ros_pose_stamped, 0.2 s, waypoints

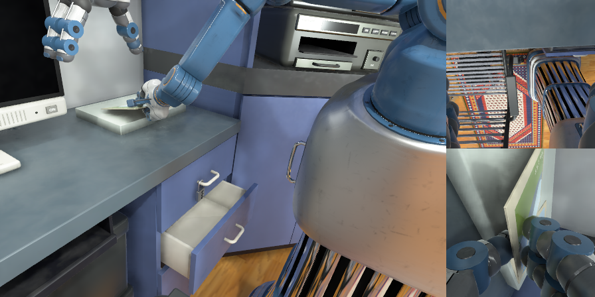R 655 21 862, 81 -30 -50, 47 -17 87, 0, tips 0 -11 115, 15 10 120, -15 10 120. L 502 271 1062, 0 0 -100, 0 -100 0, 115, tips 0 72 116, 15 -71 117, -15 -71 117. Camera 104 571 1125, 41 -79 -45, -86 -50 10
right_pose: {position: {x: 0.6552, y: 0.0209, z: 0.8624}, orientation: {x: 0.711, y: 0.494, z: 0.287, w: 0.411}}
right_gripper: {position: 0.0000}
right_thumb: {thumb_x: 0.0000, thumb_y: -0.0110, thumb_z: 0.1154}
right_index: {index_x: 0.0152, index_y: 0.0101, index_z: 0.1198}
right_middle: {middle_x: -0.0152, middle_y: 0.0104, middle_z: 0.1199}
left_pose: {position: {x: 0.5019, y: 0.2708, z: 1.0616}, orientation: {x: -1.000, y: 0.000, z: 0.000, w: 0.001}}
left_gripper: {position: 0.1146}
left_thumb: {thumb_x: 0.0000, thumb_y: 0.0720, thumb_z: 0.1156}
left_index: {index_x: 0.0152, index_y: -0.0707, index_z: 0.1173}
left_middle: {middle_x: -0.0152, middle_y: -0.0706, middle_z: 0.1173}

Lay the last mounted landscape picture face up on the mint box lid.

right_pose: {position: {x: 0.6512, y: 0.0226, z: 0.8403}, orientation: {x: 0.727, y: 0.506, z: 0.265, w: 0.382}}
right_thumb: {thumb_x: 0.0000, thumb_y: -0.0066, thumb_z: 0.1130}
right_index: {index_x: 0.0152, index_y: 0.0051, index_z: 0.1172}
right_middle: {middle_x: -0.0152, middle_y: 0.0052, middle_z: 0.1173}
left_pose: {position: {x: 0.5017, y: 0.2710, z: 1.0616}, orientation: {x: -1.000, y: 0.000, z: 0.000, w: 0.001}}
